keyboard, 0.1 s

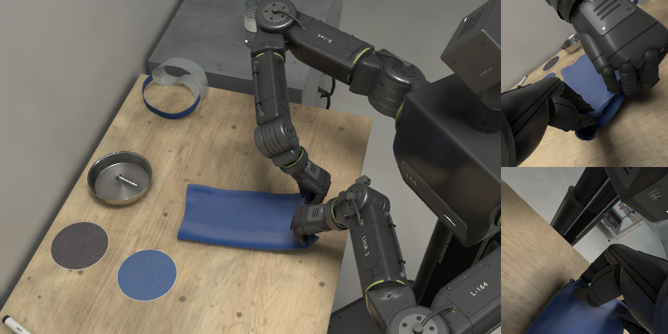R 137 1117 880, -7 100 2, 97 7 -22, 2, tips 11 25 104, 15 39 104, 6 40 106, -11 38 102, -24 40 92. L 122 1115 786, -2 99 16, 97 5 -22, 0, tips 14 -33 106, 20 -42 106, 3 -44 105, -10 -38 102, -23 -40 92. Camera 1175, 0 76 65, 100 0 0

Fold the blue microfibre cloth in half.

R> r5 s2 x2 L> a1 r4 s2
